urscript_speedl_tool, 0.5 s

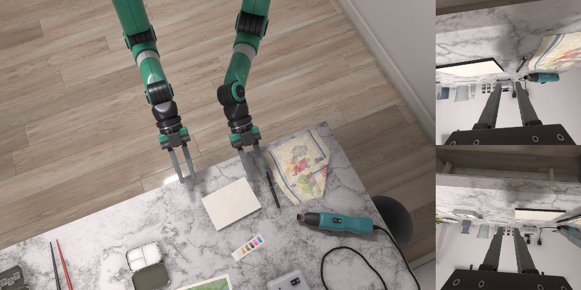R -88 905 230, 29 50 -82, 94 1 34, 22. L 111 924 241, 31 48 -82, 93 0 36, 30. Base. Camera 989, 0 94 34, 100 0 0

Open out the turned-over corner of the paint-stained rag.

speedl(in_tool([0.000, 0.000, 0.000, 0.00, 0.00, 0.00]), a=5) # right
rq_move(184) # right
speedl(in_tool([0.000, 0.000, 0.000, 0.00, 0.00, 0.00]), a=5) # left
rq_move(159) # left
set_base([-0.008, 0.155, 0.049])
